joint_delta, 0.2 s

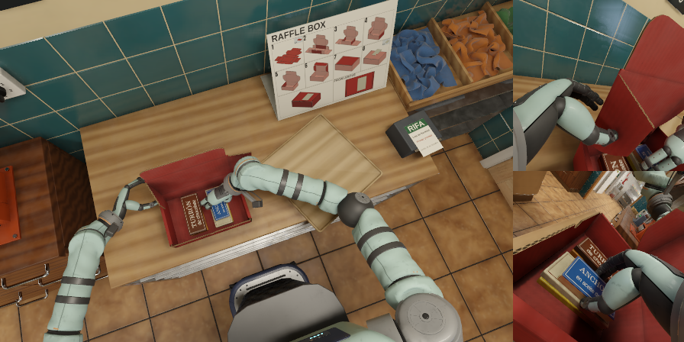R joints 57 18 -52 73 98 -70 -22, 472 75 46, 0 9 -100, 1 100 9, 41, tips 13 14 104, 16 66 105, 3 67 104. L joints 32 63 -35 90 135 -35 19, 538 231 154, -1 -91 -42, -100 1 0, 45, tips 12 -10 104, 18 -68 105, 3 -67 105. Torso joints 309. Base. Camera 251 31 1010, 28 -10 -95, -33 -94 1

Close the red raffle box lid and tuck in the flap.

R498497499493500501493485t501527493i500480495m500495499 L507469504482507500495502t503502501i500500500 B500500500
